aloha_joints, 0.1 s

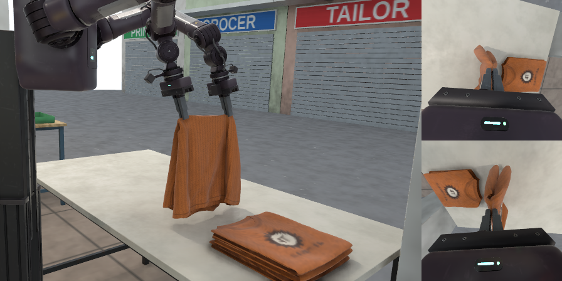R joints 112 15 -106 116 -73 -2 153, 425 -5 383, 28 2 -96, -58 80 -15, 4. L joints 117 22 -126 90 -59 9 15, 595 125 383, 28 2 -96, 58 -80 15, 3. Torso joints 935. Base. Camera 355 -1239 524, 13 98 -18, 99 -12 5
[2.046, 0.379, -2.199, 1.572, -1.030, 0.161, 0.256, 0.03, 1.953, 0.266, -1.855, 2.022, -1.276, -0.039, 2.664, 0.04, 0.935, 0.000, 0.000, 0.000]

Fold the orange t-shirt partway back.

[2.046, 0.379, -2.199, 1.573, -1.030, 0.159, 0.256, 0.05, 1.953, 0.267, -1.854, 2.023, -1.277, -0.039, 2.667, 0.00, 0.935, 0.000, 0.000, 0.000]
